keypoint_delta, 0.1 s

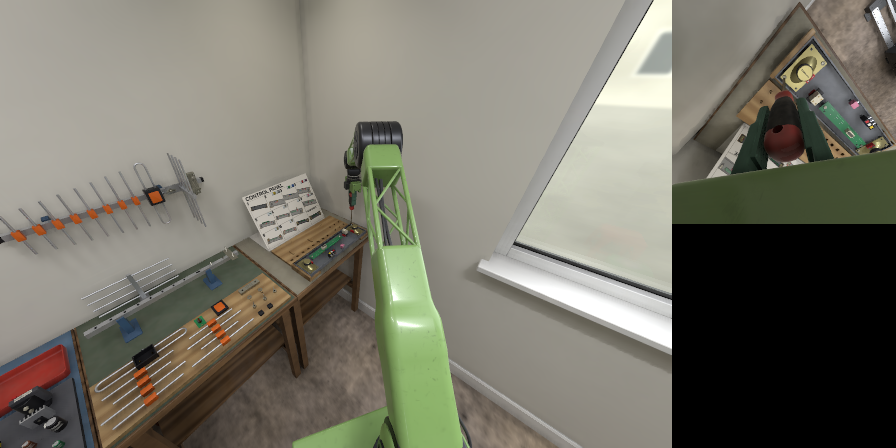R 88 597 1078, 0 100 0, 32 0 -95, 32. Base. Camera 760, 0 56 83, 100 0 0

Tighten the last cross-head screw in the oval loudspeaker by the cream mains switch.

R500502500510500470490500530
